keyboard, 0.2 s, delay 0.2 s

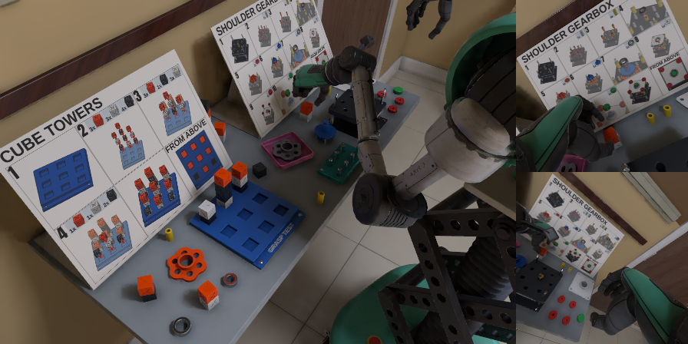R 415 485 987, -7 100 7, -74 -10 66, 40, tips 15 19 124, 21 74 125, 4 74 125, -12 75 122, -27 77 109. L 139 644 920, -2 97 22, 83 14 -54, 25, tips 15 -18 124, 15 -74 126, 7 -43 74, -10 -40 66, -22 -39 59. Camera 1519, 1 71 70, 100 -1 0

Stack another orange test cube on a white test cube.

L> f15 s1 x9 thumb 0 -2 0 index 0 3 0
